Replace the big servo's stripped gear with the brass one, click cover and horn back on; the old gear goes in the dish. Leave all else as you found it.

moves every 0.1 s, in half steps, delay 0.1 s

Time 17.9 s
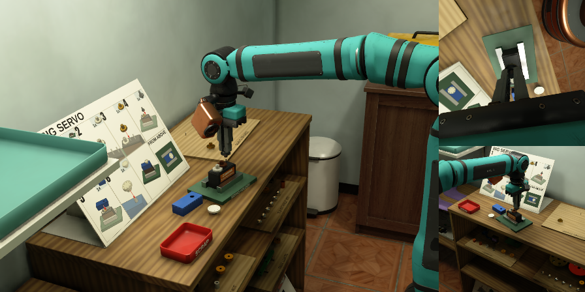C525 R500647554500600500579500439008

R501494498
hold
hold
R514498522
R525504548
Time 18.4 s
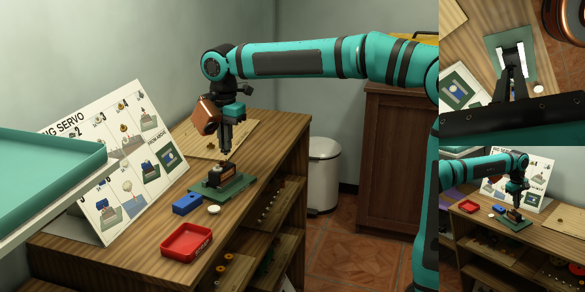C525 R500646554500600500579500439008

R539520575
R545540586
R545562585
R540576577
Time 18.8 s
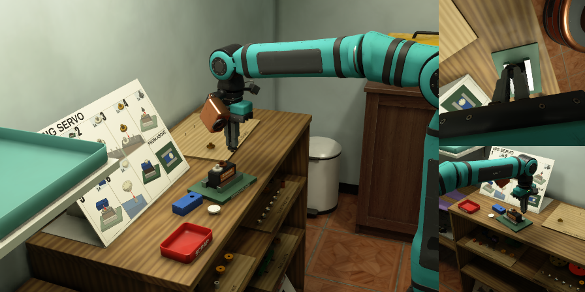C525 R506650566500600499579500439008

R532584558
R523582540
R513570520
R505554507
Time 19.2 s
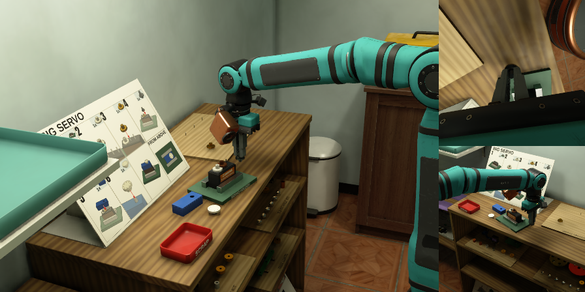C525 R511663575500600499579500439008

R503532499
hold
hold
hold
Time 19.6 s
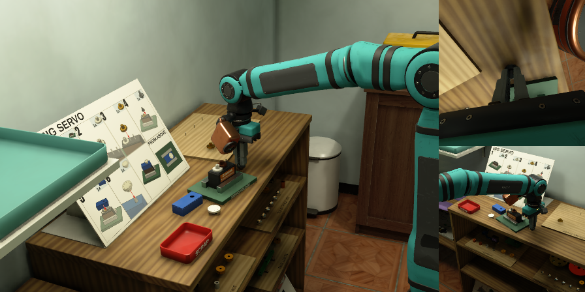C525 R511669576500600500579500439008

hold
R503500499500500500526
hold
hold
hold
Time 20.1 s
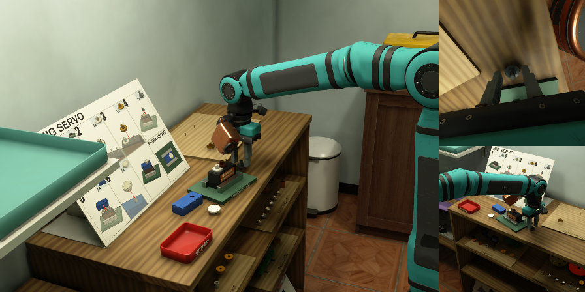C525 R511669576500600500579500439034

R501486498
R501470498
R495452487
R485438466
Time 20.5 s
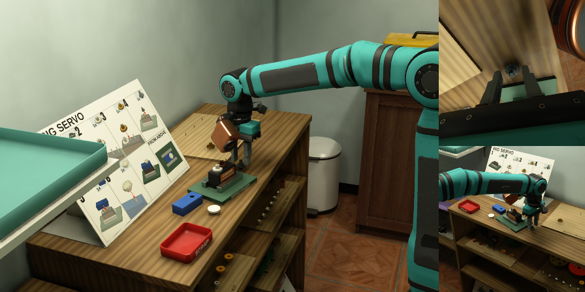C525 R511667576500600500579500439034

R472432444
R463430426
R457434414
R454438408
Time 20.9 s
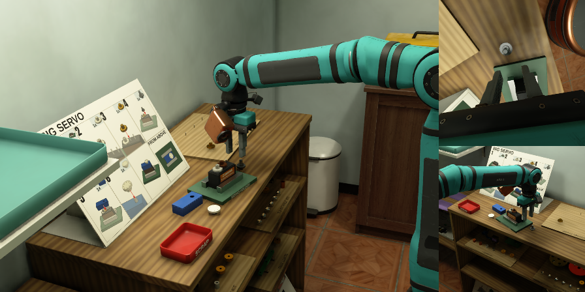C525 R506657567500600500579500439034

R455450409
R456464416
R467478435
hold
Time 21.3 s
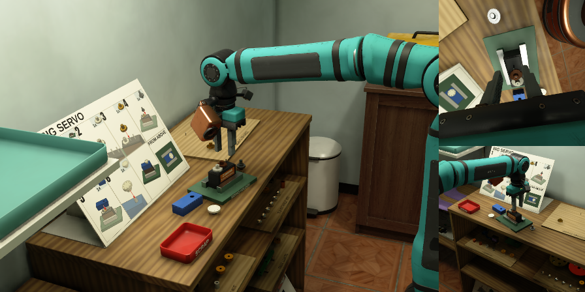C525 R499649553500600500579500439034

hold
R500498496
hold
hold
R501516498
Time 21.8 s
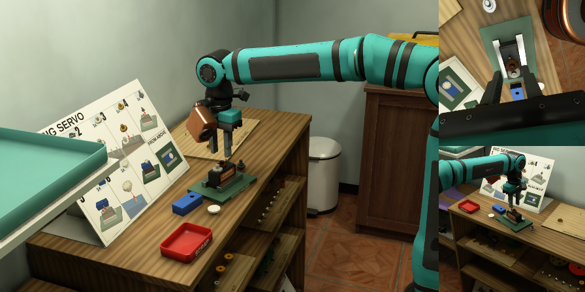C525 R497648550500600500579500439034

R501532498
R501540498
R501534498
R503520499
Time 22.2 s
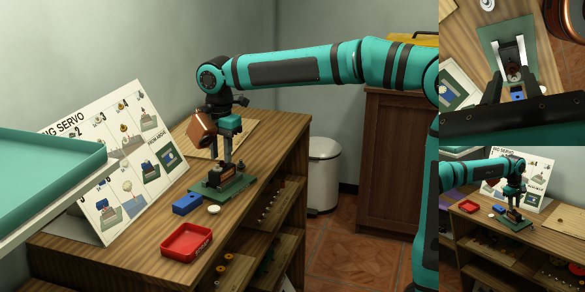C525 R497653550500600500579500439034

hold
hold
R501498498
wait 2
R501498498500500500466
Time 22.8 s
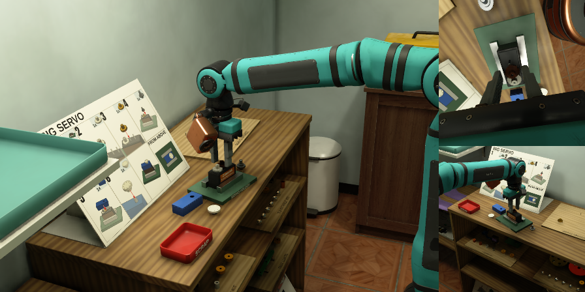C525 R497655550500600500579500439034

hold
hold
hold
R503494499
R503488499
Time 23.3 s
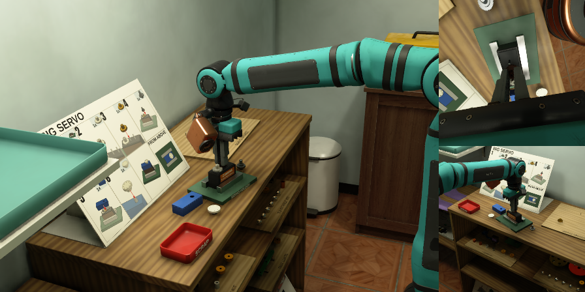C525 R497655550500600500579500439009

R501472498
R501456498
R501452498
hold
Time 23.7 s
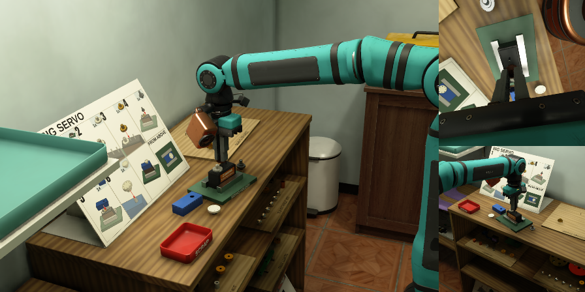C525 R497651550500600500579500439009

R503482499
hold
hold
R503498470500516500500
R507500441500532500500
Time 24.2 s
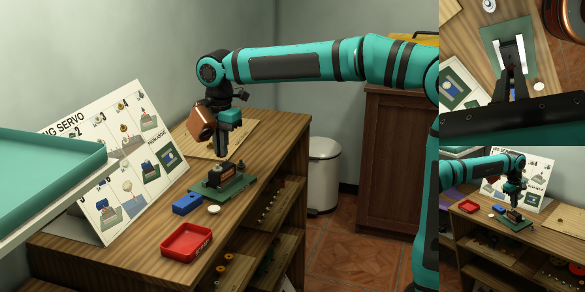C525 R497648550500600500579500439009

R507502408500546500500
R506504392502548501500
R500508382500550500500
R495510379499548502500
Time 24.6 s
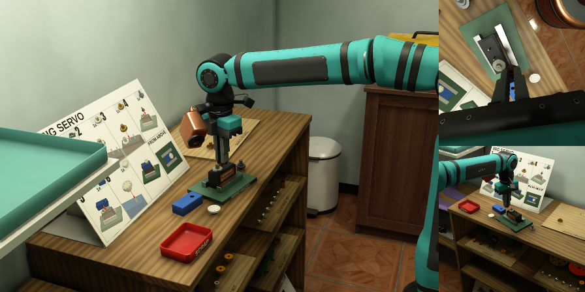C525 R498649539500600500564500424009

R489512381499550502500
R487516382499550502500
R481518384499550502500
R477520384497548501500
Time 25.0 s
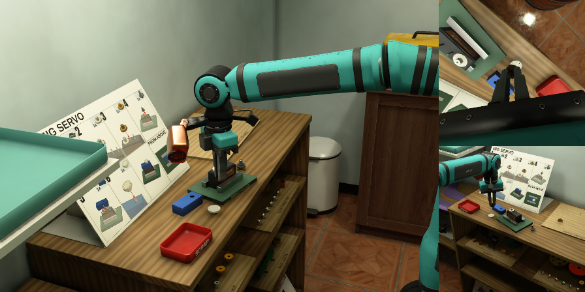C525 R496651519500600501540501409009

R470520385497548501500
R465522385497548501500
R460524387499550502500
R457524392499550502500
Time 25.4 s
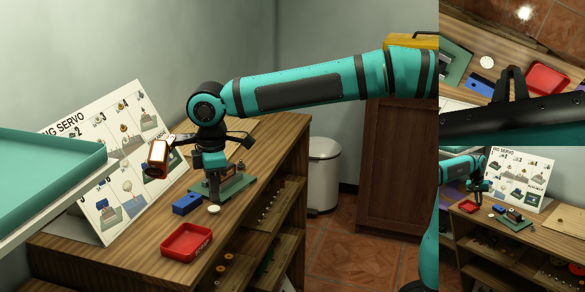C525 R492655501500600500514500401009

R459522406500550500500
R464520424500548500500
R476514453499534502500
R487506476
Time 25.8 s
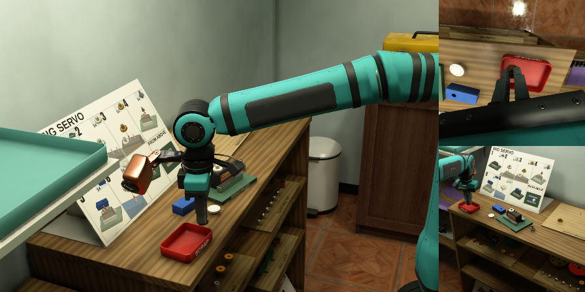C525 R485659485501600501485501401009

hold
hold
hold
hold
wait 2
